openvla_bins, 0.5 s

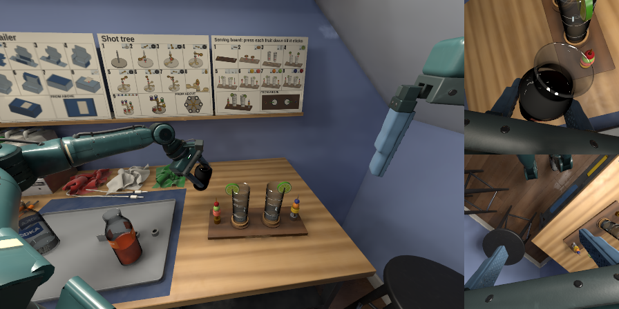R 225 23 175, 0 88 48, -90 -21 38, 110. L -99 78 608, 50 66 56, -38 75 -54, 58. Base. Head 26 29. Camera 510, 0 -88 -48

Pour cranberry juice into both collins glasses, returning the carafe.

128 128 128 128 128 128 255 190 116 130 187 134 159 106 128 128 128 128 128
